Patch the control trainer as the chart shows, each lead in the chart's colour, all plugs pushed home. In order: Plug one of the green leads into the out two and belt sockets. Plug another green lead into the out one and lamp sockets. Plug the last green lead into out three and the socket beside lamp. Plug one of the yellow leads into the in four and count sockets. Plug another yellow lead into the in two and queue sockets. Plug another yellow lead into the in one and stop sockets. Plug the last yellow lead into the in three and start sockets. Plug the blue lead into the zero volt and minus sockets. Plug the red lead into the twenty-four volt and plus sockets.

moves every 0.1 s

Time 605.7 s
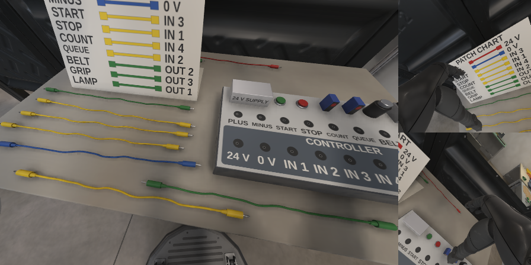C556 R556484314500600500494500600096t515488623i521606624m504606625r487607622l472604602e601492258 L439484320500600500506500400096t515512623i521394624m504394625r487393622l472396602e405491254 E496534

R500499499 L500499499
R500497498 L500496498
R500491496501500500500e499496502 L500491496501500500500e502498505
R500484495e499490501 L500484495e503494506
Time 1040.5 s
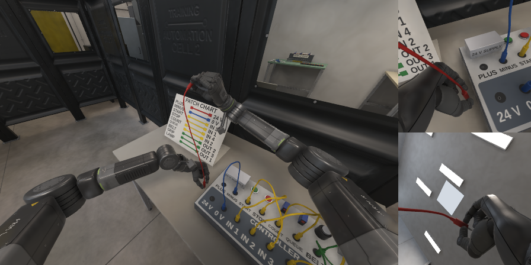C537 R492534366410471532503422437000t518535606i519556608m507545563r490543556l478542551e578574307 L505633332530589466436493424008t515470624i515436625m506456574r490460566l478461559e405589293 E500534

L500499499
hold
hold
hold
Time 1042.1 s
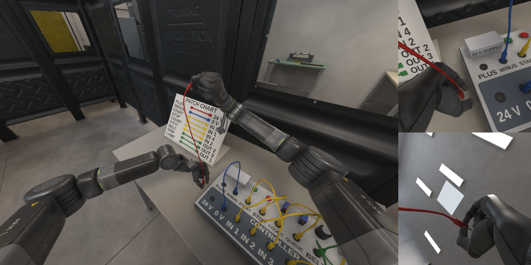C537 R492534366410471532503422437000t518535606i519556608m507545563r490543556l478542551e579574307 L505633332530589466436493424009t515470624i515436625m506456574r490460566l478461559e405589293 E500534

hold
hold
L497498506504500503500
L495497513508500506500
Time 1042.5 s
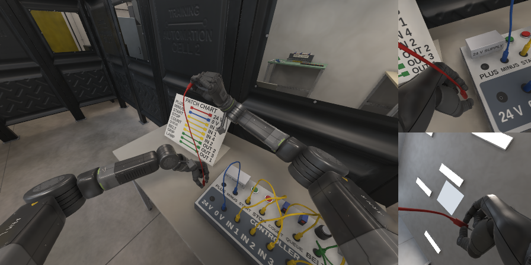C537 R492534366410471532503422437000t518535606i519556608m507545563r490543556l478542551e579574307 L504633334528591469436493423009t515470624i515436625m506456574r490460566l478461559e405589293 E500534

L498497513509500507500
L502498508507500505500
L503499503505500503500
L502499500
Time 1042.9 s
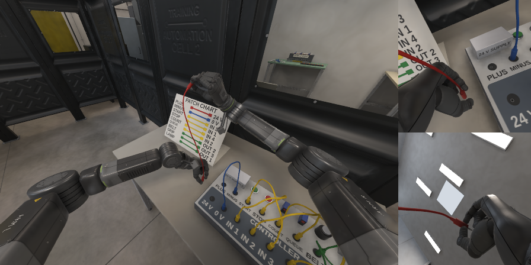C537 R492534366410471532503422437000t518535606i519556608m507545563r490543556l478542551e578574307 L504633338522595477436496423009t515470624i515436625m506456574r490460566l478461559e407587295 E500534

hold
hold
hold
L500500503497500501500
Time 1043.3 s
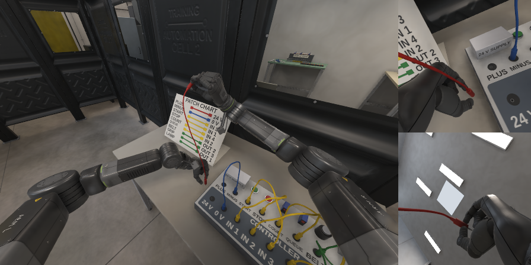C537 R492534366410471532503422437000t518535606i519556608m507545563r490543556l478542551e579574307 L504633338522595477436496423009t515470624i515436625m506456574r490460566l478461559e407587295 E500534

L500500506495500502500
L500499506
hold
hold
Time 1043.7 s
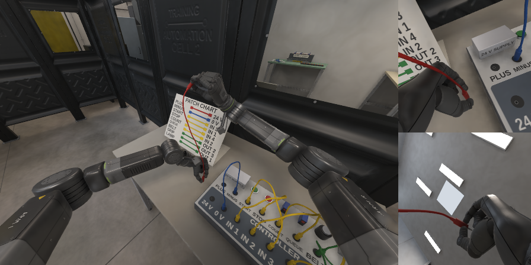C537 R492534366410471532503422437000t518535606i519556608m507545563r490543556l478542551e578574307 L504633339521594472436491423009t515470624i515436625m506456574r490460566l478461559e409586297 E500534

hold
L500499499
hold
L500499502500499501500
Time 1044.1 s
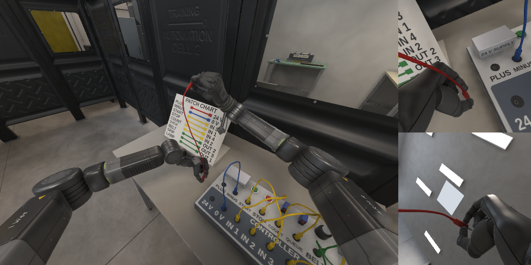C537 R492534366410471532503422437000t518535606i519556608m507545563r490543556l478542551e579574307 L504633339521594473436492423009t515470624i515436625m506456574r490460566l478461559e409586297 E500534

L500499506500499502500
L500499506
L500499503
hold
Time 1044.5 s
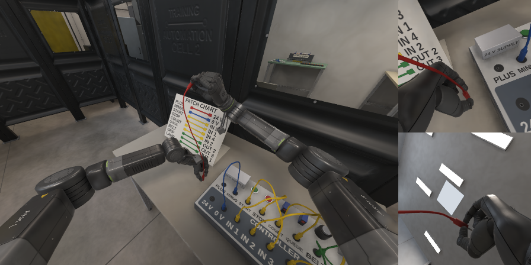C537 R492534366410471532503422437000t518535606i519556608m507545563r490543556l478542551e578574307 L504633341519594473437490423009t515470624i515436625m506456574r490460566l478461559e410585298 E500534

hold
hold
L501499504499501501500
L501499508
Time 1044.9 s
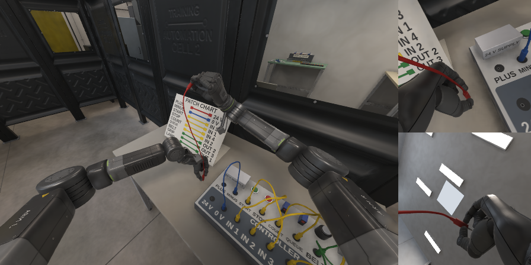C537 R492534366410471532503422437000t518535606i519556608m507545563r490543556l478542551e579574307 L504633343518594472437489423009t515470624i515436625m506456574r490460566l478461559e411585298 E500534

L501498508
L500498503500500501500
L500498500
hold
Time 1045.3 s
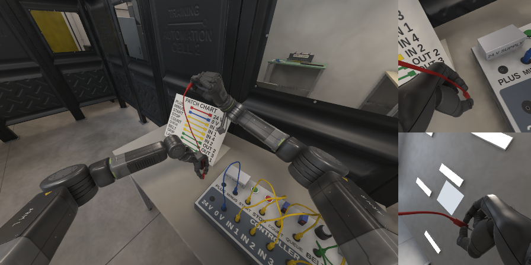C537 R492534366410471532503422437000t518535606i519556608m507545563r490543556l478542551e579574307 L504633344517594471437488423009t515470624i515436625m506456574r490460566l478461559e413585299 E500534

hold
hold
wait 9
Ri504483486
hold
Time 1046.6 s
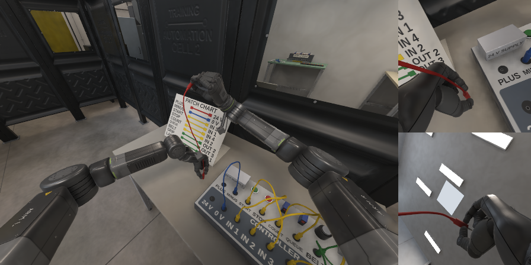C537 R492534366410471532503422437000t518535606i519556608m507545563r490543556l478542551e579574307 L504633344517594471437488423009t515470624i515436625m506456574r490460566l478461559e413585299 E500534

hold
hold
hold
hold
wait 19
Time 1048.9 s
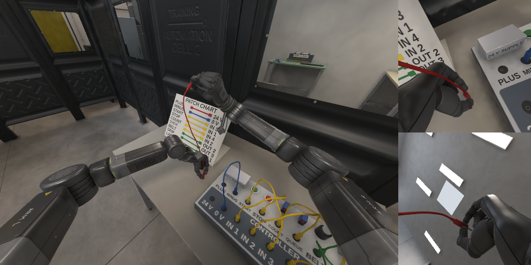C537 R492534366410471532503422437000t518535606i519556608m507545563r490543556l478542551e579574307 L504633344517594471437488423009t515470624i515436625m506456574r490460566l478461559e413585299 E500534

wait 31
R501499498
R507499496
R513500493
R518500491
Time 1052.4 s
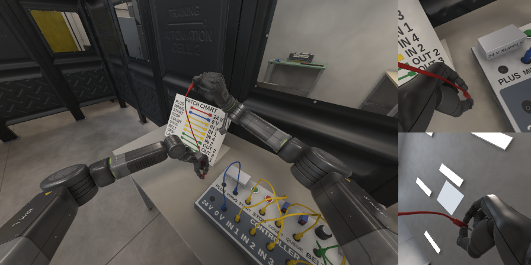C537 R493534366410471532503422437000t518535606i519555608m507545563r490543556l478542551e581575306 L504633344517594471437489423009t515470624i515436625m506456574r490460566l478461559e413585299 E500534

R519500491
R519500491
R518499491
R518498491
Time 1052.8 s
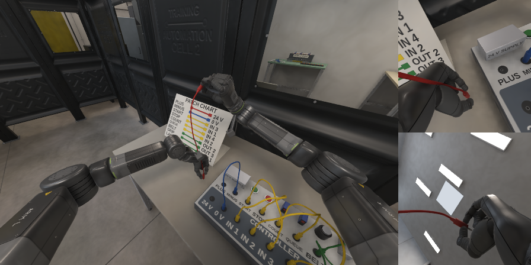C537 R501534363410471532503422437000t518535606i519555608m507545563r490543556l478542551e588576303 L504633344517594471437488423009t515470624i515436625m506456574r490460566l478461559e412585299 E500534

R516497492
R510497494
R504498497
hold
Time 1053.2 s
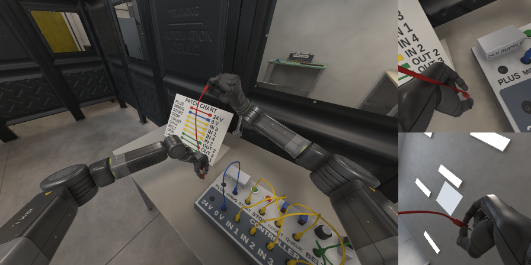C537 R506534361410471532503422437000t518535606i519555608m507545563r490543556l478542551e592576301 L504633344517594471437488423009t515470624i515436625m506456574r490460566l478461559e412585299 E500534

hold
hold
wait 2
R499498498
R498498497
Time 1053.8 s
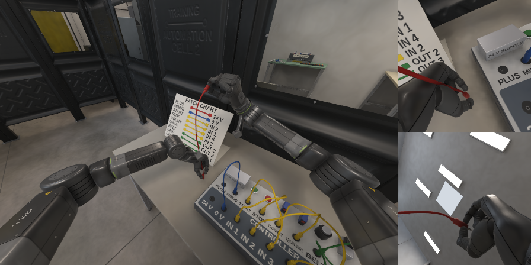C537 R506534361410471532503422437000t518535606i519555608m507545563r490543556l478542551e592576301 L504633344517594471437488423009t515470624i515436625m506456574r490460566l478461559e412585299 E500534

Rt500513495
hold
hold
L497499502502500497500
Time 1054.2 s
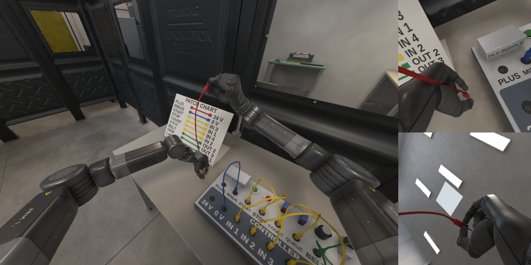C537 R506533360410471532503422437001t518534607i519555608m507545563r490543556l478542551e592576301 L504633344517594471437488423009t515470624i515436625m506456574r490460566l478461559e412585299 E500534

L495499504505500494500
L493499506506500492500
R499499499 L494498504506500492500
L498499501505500494500
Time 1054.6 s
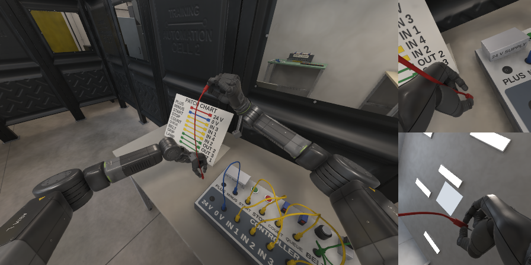C537 R506533360410471532503422437001t518534607i519555608m507545563r490543556l478542551e592576301 L503633346525594478436499423009t515470624i515436625m506456574r490460566l478461559e409587296 E500534

L503500498504500495500
L504501497503500497500e498502498
hold
hold
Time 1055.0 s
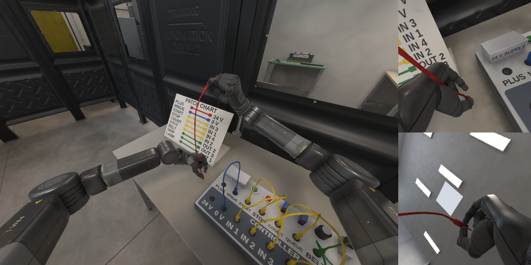C537 R506533361410471532503422437001t518534607i519555608m507545563r490543556l478542551e592576301 L504633346530594482436505423009t515470624i515436625m506456574r490460566l478461559e407588295 E500534

hold
L494495503t500502500i500498500
L489491507
L486488510
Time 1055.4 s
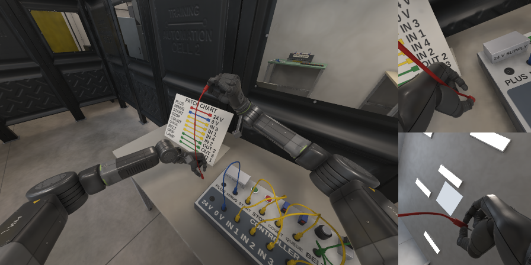C537 R506533361410471532503422437001t518534607i519555608m507545563r490543556l478542551e592576301 L502632347530594482436505423010t515471624i515436625m506456574r490460566l478461559e406587294 E500534

L486488510
L486489509500499500500
L487490508
L492493505
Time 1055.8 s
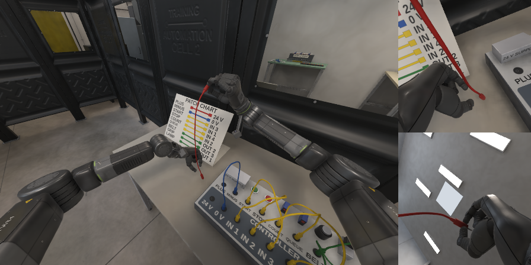C537 R506533361410471532503422437001t517534607i519555608m507545563r490543556l478542551e592576301 L496628351530594482437505422011t515472624i515435625m506456574r490460566l478461559e404585294 E500534

hold
hold
hold
hold
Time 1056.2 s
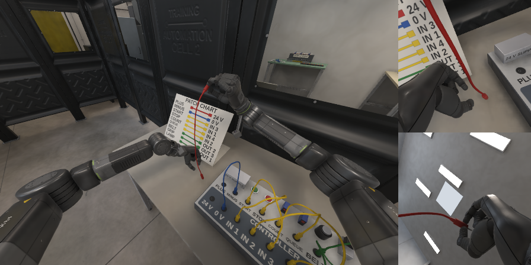C537 R506533360410471532503422437001t517534607i519555608m507545563r490543556l478542551e592576301 L496627352530594482437505422011t515472624i515435625m506456574r490460566l478461559e404585294 E500534

L502504495500500496500t500499500
L504509492499500492500t500495499i500505499m500500499r500500499
L505513489499500489500t500498500i500501500m500500501r500500501
L506512489500500489500t500495499i500505499m500500499r500500499
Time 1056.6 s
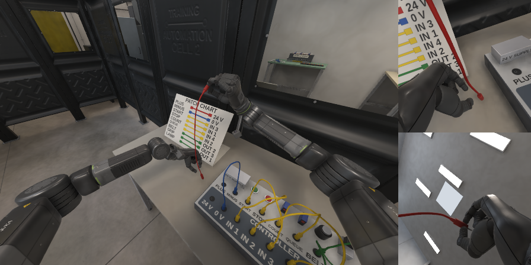C537 R506533360410471532503422437001t517534607i519555608m507545563r490543556l478542551e592576301 L497630350538591481438510422007t515469624i515437625m506456574r490460566l478461559e402589292 E500534

L508510488500500490500t500501501i500499501m500500501r500500501
L510508488500500493500
L508504492
L504501496t500501500
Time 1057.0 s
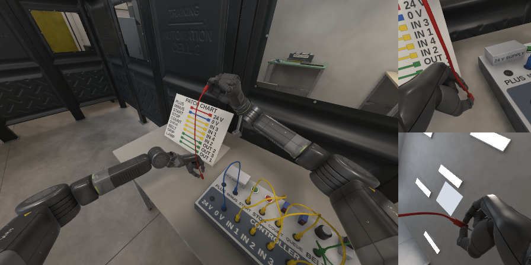C537 R506533361410471532503422437001t517534607i519555608m507545563r490543556l478542551e592576301 L501633346546587481439516422008t515470625i516436626m506457575r490460567l478461559e402594288 E500534

hold
hold
hold
Lt500495500i500507500
hold
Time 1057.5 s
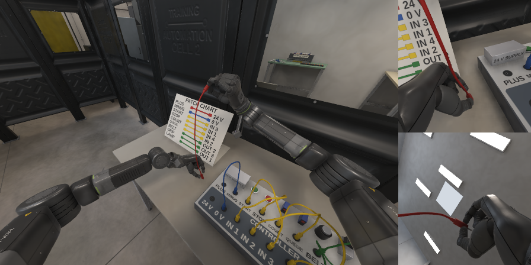C537 R506533361410471532503422437001t517534607i519555608m507545563r490543556l478542551e592576301 L501634346546587481439516422005t515468625i515439626m506457575r490460567l478461559e402594288 E500534

L500498498t500495500i501508500
Lt500495500i501508499
Lt500495500i501507499
Lt500499499i501504499
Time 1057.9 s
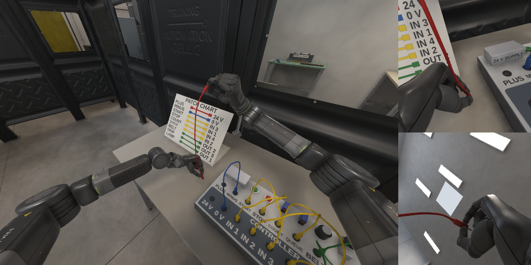C537 R506533361410471532503422437001t517534607i519555608m507545563r490543556l478542551e592576301 L501633346546587481439516422000t515465625i516445626m506457575r490460567l478461559e402594288 E500534

Lt500494498i501507498m500500499r500500499
Lt501489496i502512496m500500497r500500497l501500498
Lt501486496i502514495
Lm500500497r500500497l501499497
Lm500500497r500500497
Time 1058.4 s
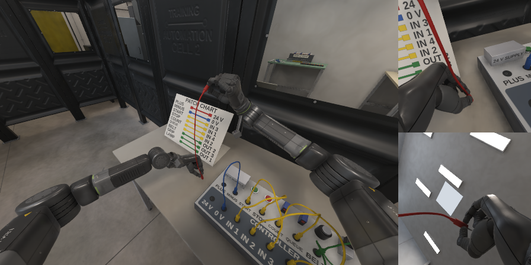C537 R506533361410471532503422437001t517534607i519555608m507545563r490543556l478542551e592576301 L501633346546587481439516422000t515464625i516447626m506456571r490460563l479460557e402593288 E500534

Lm500500497r500500497l501500498
Lm500500497r500500497l500500498
hold
Lm500500497r500500497l500500498
hold
Lm500500497r500499497l500499498
hold
Lm500499497l500499498
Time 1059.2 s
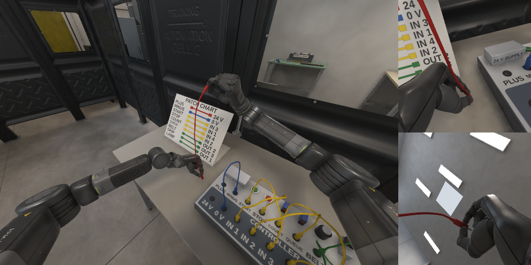C537 R506533361410471532503422437001t517534607i519555608m507545563r490543556l478542551e592576301 L501633346546587481439516422000t515464625i516447626m506456565r490459558l478459553e402593288 E500534

R503497499 L500497499
R521490501501503500500 L500485499r499499499l500499499
R539481501501507500500 L500471498
R547473495501511500500e537488480 L503460493500501501500e495480508
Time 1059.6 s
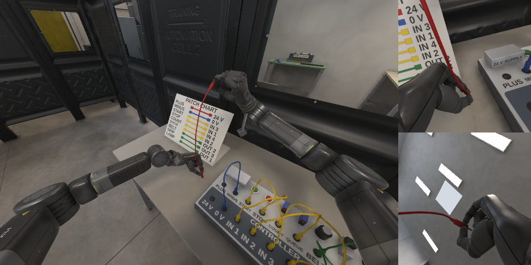C537 R513530361411471535500423437001t517534607i519555608m507545563r490543556l478542551e597575299 L501629346546587481439516422000t515464625i516447626m506455563r490459557l478458551e401592289 E500534

R543469486501513499500 L506457486500503503500r500498499
R539473475501515499500 L510462475500505506500
R537480465501516499500t502513494 L513471466499506507500
R537490458501516499500 L516481460499507509500
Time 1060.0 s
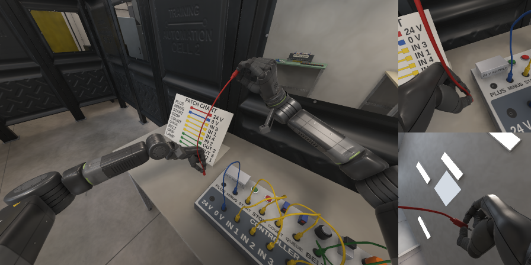C537 R529521354419471551487423437001t518534607i519555608m507545563r490543556l478542551e614572286 L504615338540589479434512426000t515464625i516447626m506455563r490457556l478458551e400584292 E500534

R537495455501515499500 L517488457499508510500
R536503454501514499500 L517495456499509510500
R532511456501512499500 L516501459499508509500
R524524468501510499500e524493449 L511511470499506507500e512498508
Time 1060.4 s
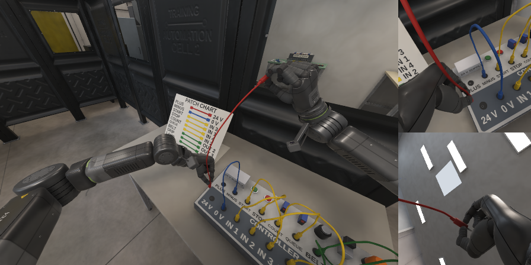C537 R543522338430472566474424440001t519534607i519555608m507545563r490543556l478542551e629572264 L510613322526593474426502433000t515464625i516447626m506455563r490457556l478458551e404581297 E500534

R516532482501507499500 L506516483499504504500
R508525493 L501514493
R502511498500501500500
hold
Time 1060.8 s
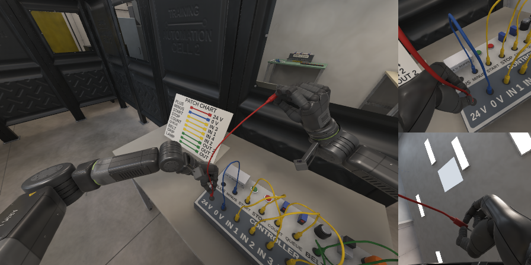C537 R548531334435472570469425442001t519534607i519555608m507545563r490543556l478542551e633571254 L512617317521594473423498436000t515464625i516447626m506455563r490457556l478458551e406581298 E500534

hold
R499499499
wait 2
R498499500
hold
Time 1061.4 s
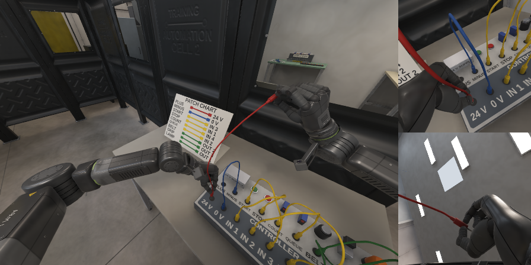C537 R548531334435472570470425442001t519534607i519555608m507545563r490543556l478542551e633571254 L512617317521594472423499436000t515464625i516447626m506455563r490457556l478458551e406581298 E500534

R498500500
hold
hold
hold
